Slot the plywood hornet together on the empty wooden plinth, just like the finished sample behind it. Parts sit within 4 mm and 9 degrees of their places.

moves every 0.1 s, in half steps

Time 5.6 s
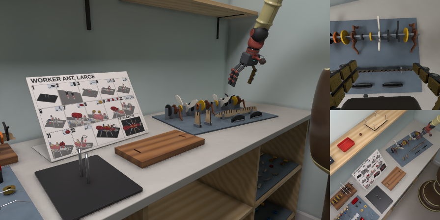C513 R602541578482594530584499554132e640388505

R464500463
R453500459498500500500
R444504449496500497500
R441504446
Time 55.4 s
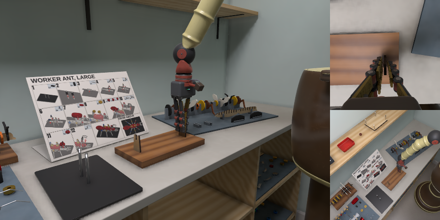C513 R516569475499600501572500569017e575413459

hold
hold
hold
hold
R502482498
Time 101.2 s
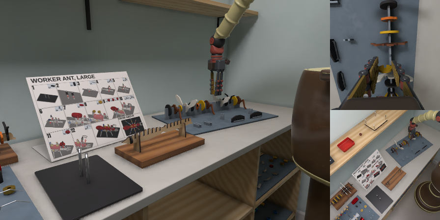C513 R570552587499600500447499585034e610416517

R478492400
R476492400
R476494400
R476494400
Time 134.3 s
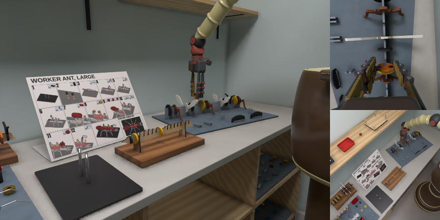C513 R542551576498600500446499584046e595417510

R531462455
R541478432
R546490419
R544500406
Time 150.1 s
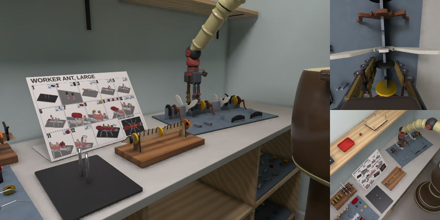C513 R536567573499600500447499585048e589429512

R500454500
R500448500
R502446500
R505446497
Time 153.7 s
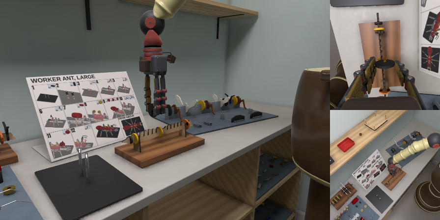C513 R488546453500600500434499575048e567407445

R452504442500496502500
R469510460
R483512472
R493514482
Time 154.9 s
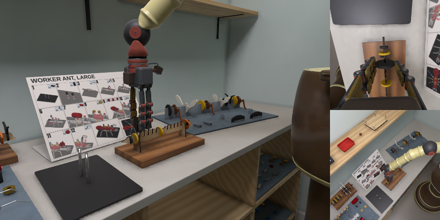C513 R479554441499600500433499574048e560417439

hold
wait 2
R502498498
R502500498
R504502499
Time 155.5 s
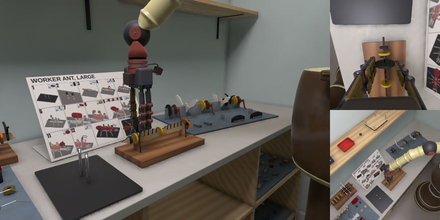C513 R478555441499600500433499574048e560418439

R504502499
R504502499
R502502498
R502504498
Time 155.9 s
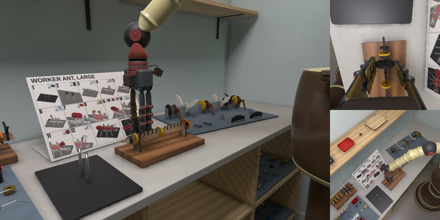C513 R479556441499600500433499574048e560418439

R502504498
R502506498
R504506501
R504506501
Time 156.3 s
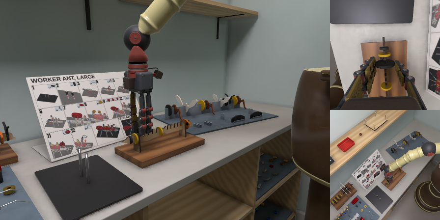C513 R479558441499600500433499574048e559420439

R504504501
R502504498
R502504498
R502506498
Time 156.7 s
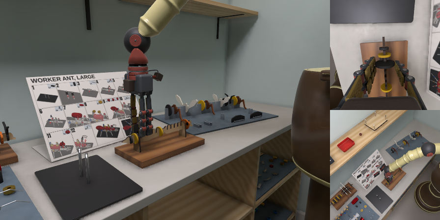C513 R479560441499600500433499574048e558421439

R504506499
R504506499
R504504499
R502504498
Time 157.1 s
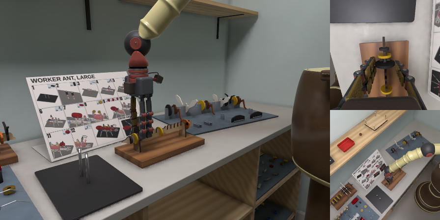C513 R479562441499600500433499574048e558422439

R502506498
R502506498
R504506499
R504504499
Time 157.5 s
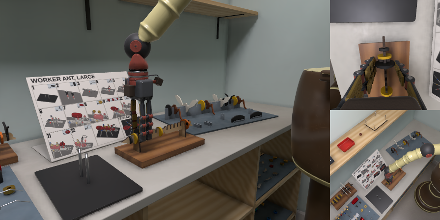C513 R479564441499600500433499574048e557423439

R504504499
R504504499
R502504498
hold
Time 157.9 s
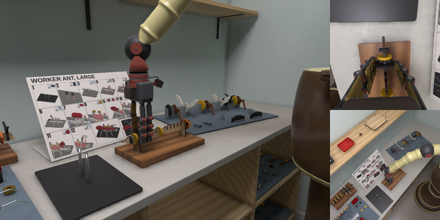C513 R479565440499600500433499574048e557424439

hold
R504498499
hold
R504498499500500500515
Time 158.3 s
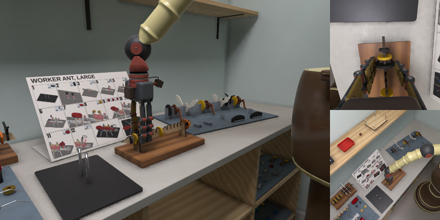C513 R479565440499600500433499574048e557424439

R504498499500500500512
hold
hold
hold
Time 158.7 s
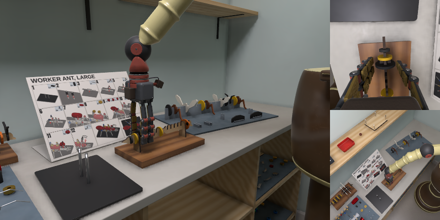C513 R479566440499600500433499574061e557425439

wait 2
R502494500
hold
R502494500
hold
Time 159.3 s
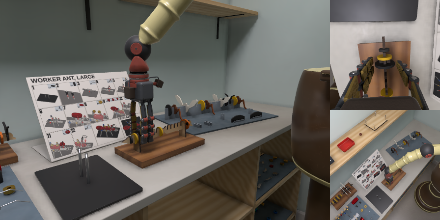C513 R479565441499600500433499574060e557424439

hold
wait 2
R504482501
R504468501
R504452501
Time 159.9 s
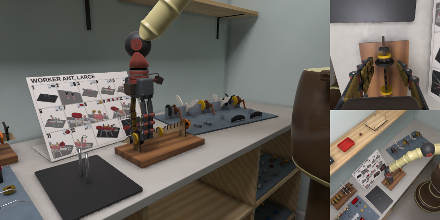C513 R479562441499600500433499574060e558422439

R506444499
R506432501
R513428507
R522438524
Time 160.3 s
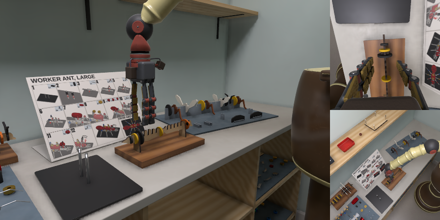C513 R480550442498600500433499574060e562413440

R534454545
R551474566498502498500
R565488579
R570498584500504500500
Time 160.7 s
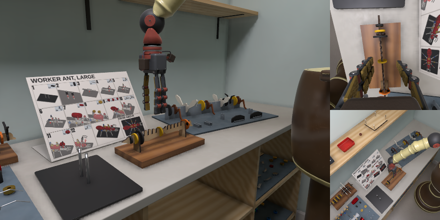C513 R489544454499600499433500574060e569405446

R568502584
R565500585502504500500
R567500588
R567498586500502498500
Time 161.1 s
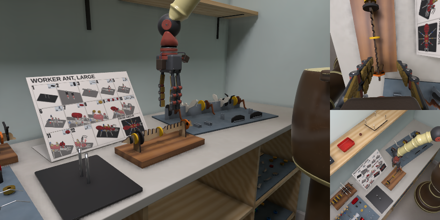C513 R504545475498600499435499576060e575400456

R570500582500504498500
R570500584
R569500586
R571500587502502498500
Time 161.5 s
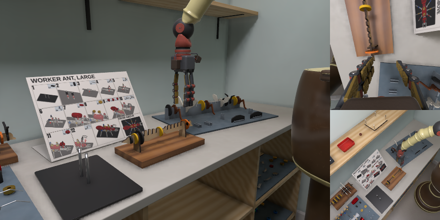C513 R519546493498600499436500577060e582397465

R569498588502504498500
R569498586
R570500584500504500500
R568500582
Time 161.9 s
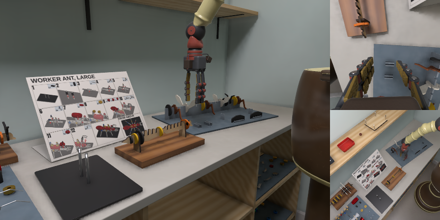C513 R533547511498600499439500579060e589396475

R566502582502504498500
R564500581
R566498582502504498500
R568496582
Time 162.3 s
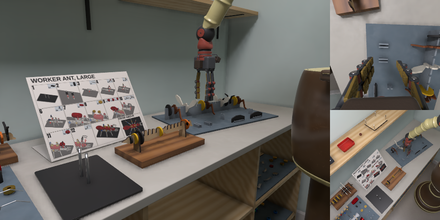C513 R546547528499600499441500580060e596396484

R570496584
R568496584502502500500
R563496585502504500500
R557494586
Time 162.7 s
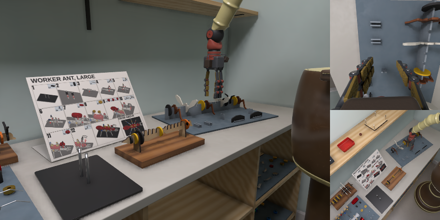C513 R559547546498600499442499581060e603397494

R551492587500504498500
R551492589
R552494593
R551494595502502498500
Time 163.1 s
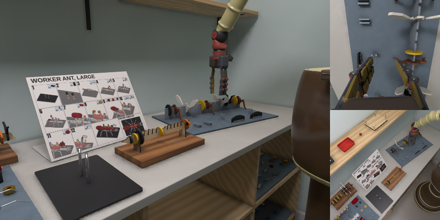C513 R568547562499600499443500582060e609400504

R547490596502504500500
R546490592
R546492592502502500500
R546494590502502498500
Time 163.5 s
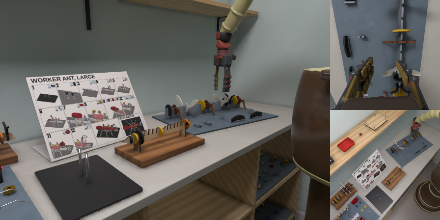C513 R579545585498600499445500583060e614405513

R547496588502504498500
R543500577
R537504566502502500500
R524508545
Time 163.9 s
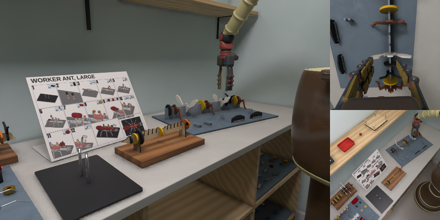C513 R586546600499600499446500584060e618412522

R515512529
R509518516
R506520513
R504522511
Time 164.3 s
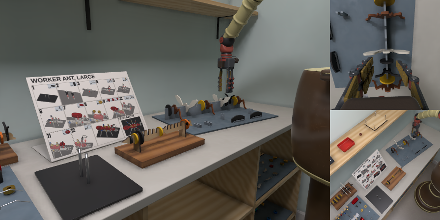C513 R588551604499600499446500584060e619417526

R504522509
R505520507
R506518503
R504514501
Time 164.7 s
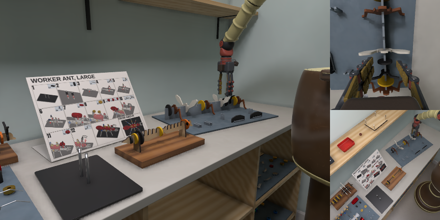C513 R588555606499600500446500584060e619421528

R504510499
R504506499
R504504501
hold
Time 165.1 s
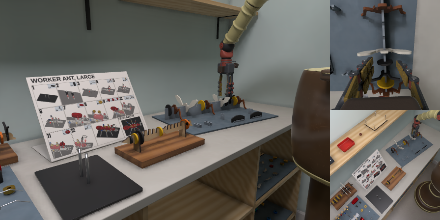C513 R589558606499600500446500584060e618423528

hold
hold
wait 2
R504500499
R504504499
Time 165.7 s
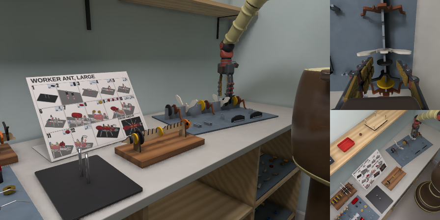C513 R589558606499600500446500584060e619423528

R504506499
R502506498
R502506498
R500508498
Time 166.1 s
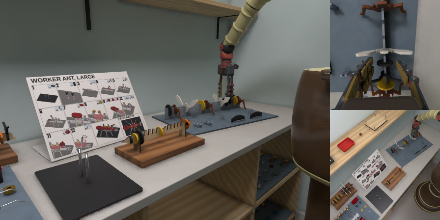C513 R589560606499600500446500584060e618424529

R500508498
R500510498
R502510498
R503508496
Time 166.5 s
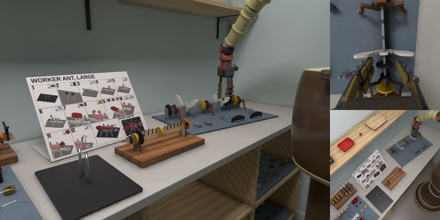C513 R588563606499600500446500584060e618426530

R503508496
R502508498
R502508498
R502508498
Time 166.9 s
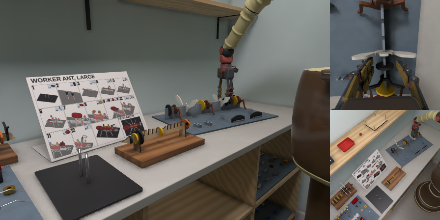C513 R589565606499600500446500584060e618428530

R503510496
R504510499
R504508499
R502506498
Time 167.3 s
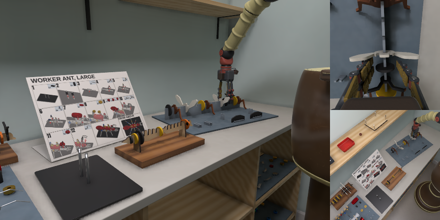C513 R589568606499600500446500584060e618430531

R502504498
hold
R502498498
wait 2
R502496498500500500484
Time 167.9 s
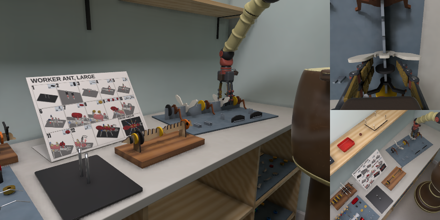C513 R589569606499600500446500584060e618431531

Re498518500
hold
hold
hold
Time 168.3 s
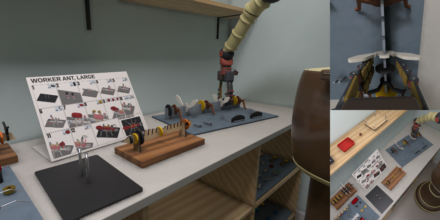C513 R589569606499600500446500584057e618431531

hold
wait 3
R502496498500500500495
hold
hold
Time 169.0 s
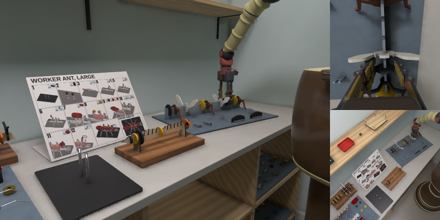C513 R589569606499600500446500584048e618431531

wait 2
R500488498
R500478500
R502464500
R504456501
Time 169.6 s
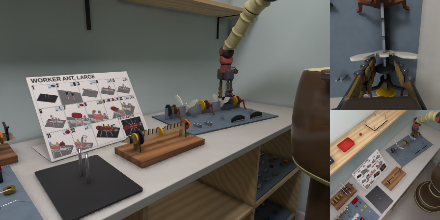C513 R589565606499600500446500584048e618429530

R504450501
R502446498
R503446496
R501444494
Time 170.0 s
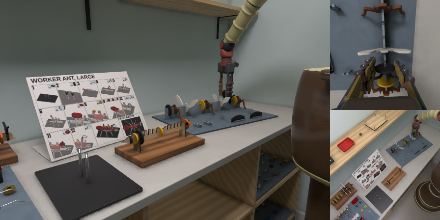C513 R589555606499600500446499584048e619421527

R500446490
R493448482
R483460458
R472470434
